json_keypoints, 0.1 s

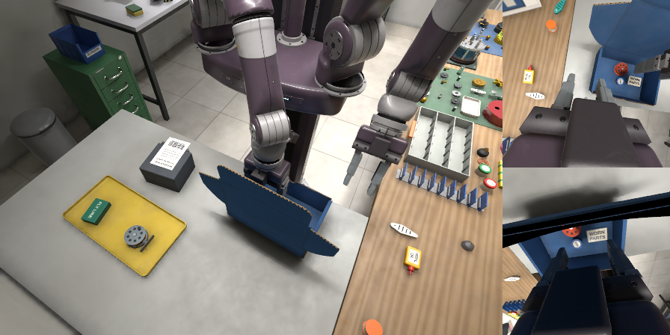R 352 132 127, 1 1 -100, -4 -100 -1, 76. L 280 329 209, 57 0 -82, 0 -100 0, 42. Base. Camera 684 276 710, -52 -29 -80, -48 88 0
{"right": {"points": [350.7, 131.9, 247.1, 354.0, 180.3, 127.4, 349.7, 84.6, 126.9]}, "left": {"points": [211.4, 329.5, 307.8, 280.2, 298.0, 209.5, 280.3, 360.4, 209.4]}, "base": [0.0, 0.0, 0.000]}

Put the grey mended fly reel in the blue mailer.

{"right": {"points": [346.5, 86.0, 248.4, 343.9, 133.6, 128.3, 348.8, 37.9, 128.5]}, "left": {"points": [211.4, 329.2, 307.9, 280.2, 297.9, 209.6, 280.3, 360.3, 209.6]}}
